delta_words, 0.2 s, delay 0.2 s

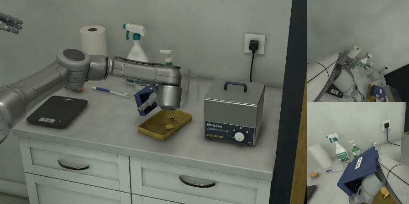R -41 880 1663, -64 62 46, 59 0 81, 78, tips 11 5 134, 25 98 135, 7 99 135, -11 94 131. L -487 567 1649, 92 37 -11, -1 -27 -96, 104, tips 9 10 133, 25 -112 135, 7 -113 135, -11 -113 131. Camera 979, -1 47 88, 100 2 0

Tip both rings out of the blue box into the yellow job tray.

R right 1 up 1 tipaway 1 tipleft 2 close 15t499528498i499484500m500492499r500498500 L right 0
